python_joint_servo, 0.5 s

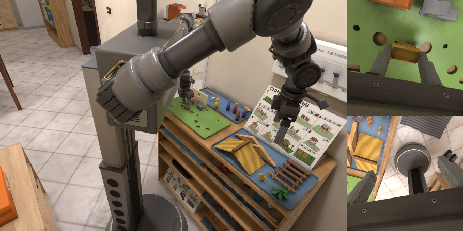R joints 133 -1 -136 98 -38 37 -165, 517 -60 410, 0 0 -100, -11 -99 0, 110. L joints 59 93 -143 124 3 -35 -44, 124 516 64, 14 6 -99, 77 -63 7, 47. Torso joints 932. Base. Camera 295 -686 862, -17 79 -59, 97 24 4
right.servo_j([2.322, -0.025, -2.377, 1.718, -0.661, 0.640, -2.874])
right.gripper.move(0.110)
left.servo_j([1.030, 1.627, -2.502, 2.158, 0.061, -0.614, -0.763])
left.gripper.move(0.047)
torso.move(0.932)
base.move(0.000, 0.000, 0.000)

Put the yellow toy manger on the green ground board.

right.servo_j([2.324, -0.024, -2.376, 1.721, -0.661, 0.638, -2.872])
left.servo_j([1.001, 1.577, -2.532, 2.130, 0.131, -0.615, -0.760])
left.gripper.move(0.037)
